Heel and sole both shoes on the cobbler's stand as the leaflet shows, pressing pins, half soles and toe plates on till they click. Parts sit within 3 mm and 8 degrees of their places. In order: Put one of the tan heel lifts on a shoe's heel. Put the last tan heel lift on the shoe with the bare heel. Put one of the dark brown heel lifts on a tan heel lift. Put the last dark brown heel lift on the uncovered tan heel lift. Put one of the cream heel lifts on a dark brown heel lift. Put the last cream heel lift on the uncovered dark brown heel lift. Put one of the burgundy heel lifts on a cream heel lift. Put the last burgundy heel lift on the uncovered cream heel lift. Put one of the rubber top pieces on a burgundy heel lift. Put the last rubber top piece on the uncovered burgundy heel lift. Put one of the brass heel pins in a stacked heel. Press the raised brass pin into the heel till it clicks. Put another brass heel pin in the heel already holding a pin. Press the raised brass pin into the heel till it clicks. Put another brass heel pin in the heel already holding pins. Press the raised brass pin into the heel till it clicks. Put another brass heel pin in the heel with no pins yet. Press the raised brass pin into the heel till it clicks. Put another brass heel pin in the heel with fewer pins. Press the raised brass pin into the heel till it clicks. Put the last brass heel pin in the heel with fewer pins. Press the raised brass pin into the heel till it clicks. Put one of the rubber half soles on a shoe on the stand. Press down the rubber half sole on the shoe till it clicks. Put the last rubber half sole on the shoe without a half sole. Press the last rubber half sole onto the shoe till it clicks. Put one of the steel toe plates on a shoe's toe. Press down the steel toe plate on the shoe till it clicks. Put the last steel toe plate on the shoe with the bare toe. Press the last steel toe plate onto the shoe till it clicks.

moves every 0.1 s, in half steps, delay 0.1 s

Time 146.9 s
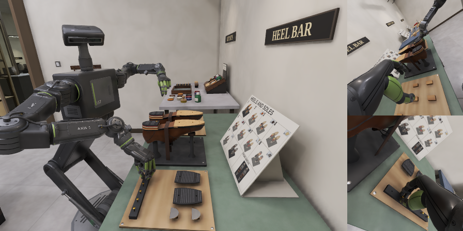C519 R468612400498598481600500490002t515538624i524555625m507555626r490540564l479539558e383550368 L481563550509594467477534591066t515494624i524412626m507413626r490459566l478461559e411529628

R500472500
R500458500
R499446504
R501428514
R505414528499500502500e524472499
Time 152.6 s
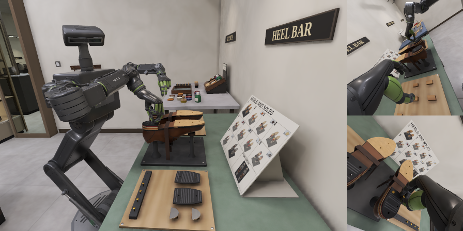C519 R477570442498598482600501491000t515539624i524554626m506554625r490541563l479539557e422534383 L481563551509594467477534591066t515494624i524412626m507413626r490459566l478461559e411529628

Rt500497500i500504500m500504500
Rt500496500i500505500m500505500
hold
Rt500497500r500500501l500500501
Rm500501500r500500502
Rl500500502
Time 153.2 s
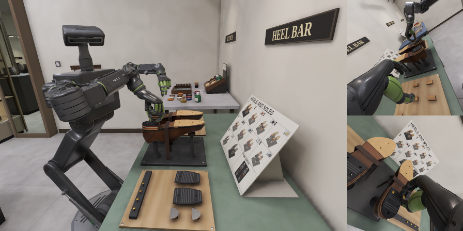C519 R477570442498598483600501491010t515535624i524560626m506559625r490541564l478539558e422534383 L481563551509594467477534591066t515494624i524412626m507413626r490459566l478461559e411529628

hold
Rr500500501
hold
R498496499
R498490499
R498486499
R495480496
R492478494
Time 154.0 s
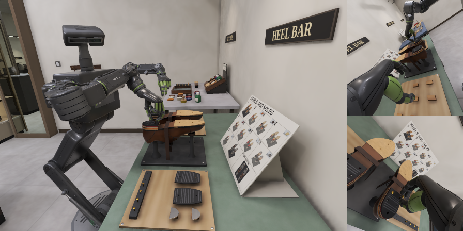C519 R477568442498598483600501491011t515534624i524560626m506560625r490541566l478539560e422533383 L481563551509594467477534591066t515494624i524412626m507413626r490459566l478461559e411529628

R486484488497500500500
R482494487496500499500t500499501
R488498490
hold
hold
